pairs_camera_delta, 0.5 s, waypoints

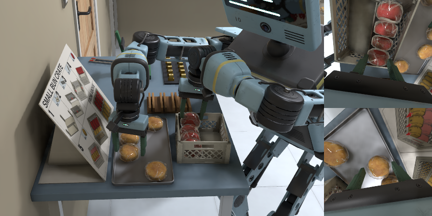R -100 129 1201, -1 86 51, -97 -13 21, 75. L 98 22 1280, -12 85 50, -99 -10 -7, 54. Base. Camera 756, 1 -86 -51

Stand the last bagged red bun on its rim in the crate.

R: position x=-1 y=+5 z=+3 rotation rx=+0.0 ry=+0.1 rz=+0.1 | L: position x=-1 y=+18 z=+9 grip=-3 | base forward=+0 left=+0 turn_left=+0.0
